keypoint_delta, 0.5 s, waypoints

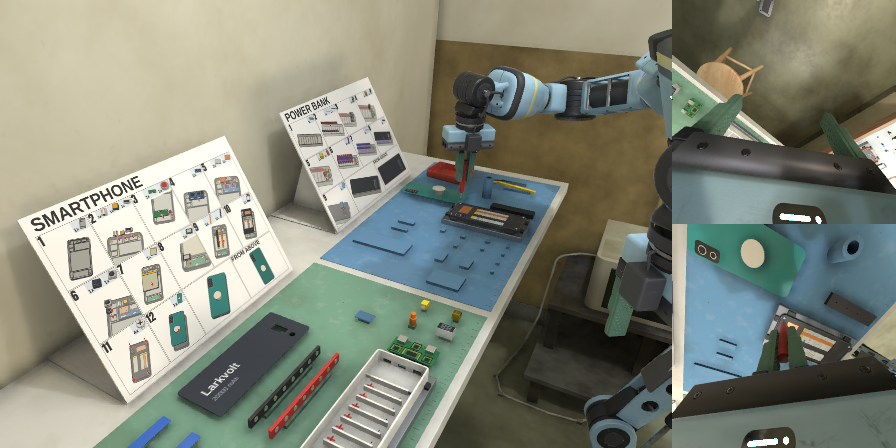R 306 497 1200, 0 100 0, 99 0 13, 11. L 317 377 416, 0 100 0, 8 0 -100, 110. Base. Camera 1418, 0 46 89, 100 0 0

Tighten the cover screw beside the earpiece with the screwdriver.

R500500499520500480479500521 L500500500 B500500500
